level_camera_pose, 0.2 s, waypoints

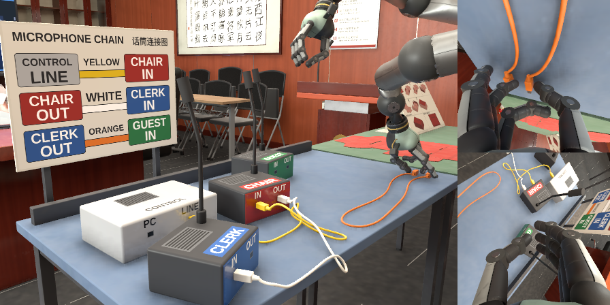R 209 2 1135, -37 83 -42, -89 -44 -7, 4, tips 0 -12 145, 23 10 147, 0 10 147, -23 10 147. L 566 335 1228, 41 90 17, -70 18 69, 24, tips 0 9 144, 23 -74 147, 0 -33 147, -23 19 112. Base. Camera 1135, 0 22 97, 100 0 0
R552500534463583458411456493004t500500500i500500500m500500500r500500500 L642584557541590517430518569024t500500500i500500500m500500500r500500500 B500500500

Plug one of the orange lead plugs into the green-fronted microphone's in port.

R552500534463583458411456493005 L642585557540590518430518569024t500500501
